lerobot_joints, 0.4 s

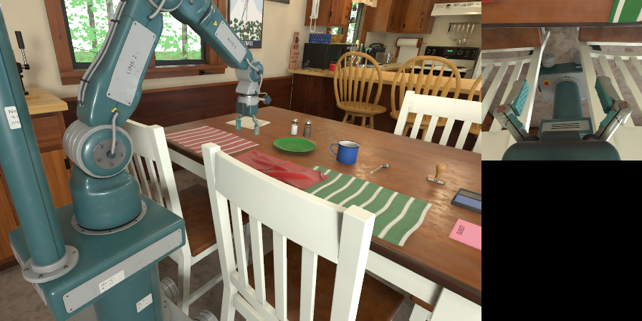R joints 95 22 106 0 52 -1, -18 -476 944, 0 0 -100, -100 6 0, 70. Base. Camera -585 248 1232, 58 -71 -39, -77 -64 3
{"j1.pos": 94.5, "j2.pos": 21.5, "j3.pos": 105.9, "j4.pos": 0.0, "j5.pos": 52.3, "j6.pos": -1.3, "grip.pos": 100, "forward.pos": 0.0, "left.pos": 0.0, "turn_left.pos": 0.0}

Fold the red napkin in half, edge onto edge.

{"j1.pos": 94.7, "j2.pos": 20.4, "j3.pos": 106.8, "j4.pos": 0.0, "j5.pos": 52.8, "j6.pos": -1.5, "grip.pos": 100, "forward.pos": 0.0, "left.pos": -0.2, "turn_left.pos": 0.0}
